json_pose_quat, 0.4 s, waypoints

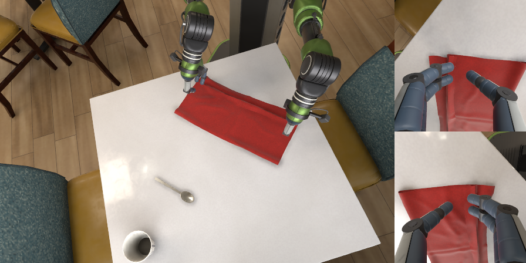R 463 5 46, -5 0 -100, -100 5 5, 24, tips 0 -21 145, 12 20 146, -12 21 146. L 462 357 47, -5 0 -100, 100 -4 -5, 20, tips 0 18 144, 12 -19 146, -12 -19 145. Camera 886 342 879, -29 -27 -92, -48 87 -10
{"right": {"position": [0.463, 0.005, 0.046], "rotation": [0.018, 0.690, -0.723, -0.017], "gripper": 0.024, "thumb": [0.000, -0.021, 0.145], "index": [0.012, 0.020, 0.146], "middle": [-0.012, 0.021, 0.146]}, "left": {"position": [0.462, 0.357, 0.047], "rotation": [0.016, -0.720, -0.694, 0.016], "gripper": 0.020, "thumb": [0.000, 0.018, 0.144], "index": [0.012, -0.019, 0.146], "middle": [-0.012, -0.019, 0.145]}}

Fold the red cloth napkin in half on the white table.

{"right": {"position": [0.468, 0.006, 0.034], "rotation": [0.017, 0.690, -0.723, -0.017], "gripper": 0.026, "thumb": [0.000, -0.023, 0.145], "index": [0.012, 0.021, 0.147], "middle": [-0.012, 0.022, 0.146]}, "left": {"position": [0.468, 0.356, 0.035], "rotation": [0.015, -0.719, -0.694, 0.016], "gripper": 0.026, "thumb": [0.000, 0.022, 0.145], "index": [0.012, -0.021, 0.147], "middle": [-0.012, -0.021, 0.147]}}
